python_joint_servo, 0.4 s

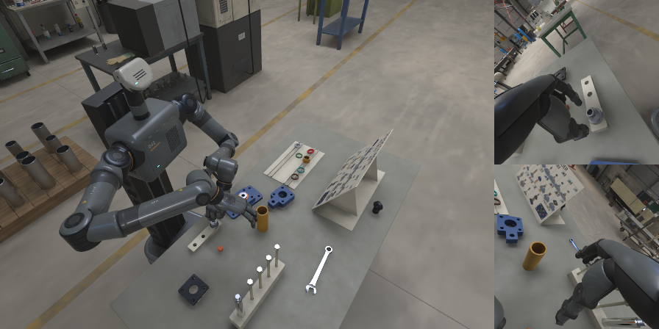R joints 67 81 -55 112 -100 62 -150, 540 -149 1012, 0 0 -100, 94 34 0, 96, tips 17 -13 122, 29 106 123, 6 107 125, -18 107 121. L joints 31 21 -46 122 55 -83 -15, 397 -95 871, -1 -3 -100, 1 100 -3, 23, tips 16 -19 124, 26 -73 125, 6 -44 75, -13 -40 66. Torso joints 605. Base. Camera 863 -628 1839, -35 62 -70, 90 44 -6
right.servo_j([1.170, 1.407, -0.954, 1.947, -1.742, 1.079, -2.610])
right.gripper.move(0.096)
right.move_thumb(0.017, -0.013, 0.122)
right.move_index(0.029, 0.106, 0.123)
right.move_middle(0.006, 0.107, 0.125)
right.move_ring(-0.018, 0.107, 0.121)
left.servo_j([0.544, 0.370, -0.808, 2.125, 0.961, -1.441, -0.260])
left.gripper.move(0.023)
left.move_thumb(0.016, -0.019, 0.124)
left.move_index(0.026, -0.073, 0.125)
left.move_middle(0.006, -0.044, 0.075)
left.move_ring(-0.013, -0.040, 0.066)
torso.move(0.605)
base.move(0.000, 0.000, 0.000)

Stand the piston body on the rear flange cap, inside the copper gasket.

right.servo_j([1.168, 1.407, -0.954, 1.947, -1.742, 1.077, -2.610])
left.servo_j([0.551, 0.336, -0.834, 2.100, 0.941, -1.421, -0.266])
